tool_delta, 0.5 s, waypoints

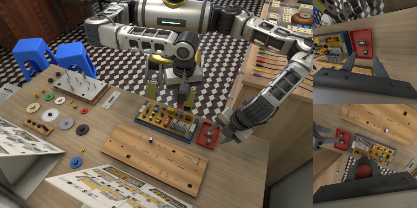R 74 497 437, 0 100 0, -99 0 -14, 29. L 214 623 357, -31 94 15, 64 32 -69, 50. Base. Camera 673, -2 77 64, 100 2 0

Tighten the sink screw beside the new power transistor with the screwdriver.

R500500500500499375471 L500500500 B500500500
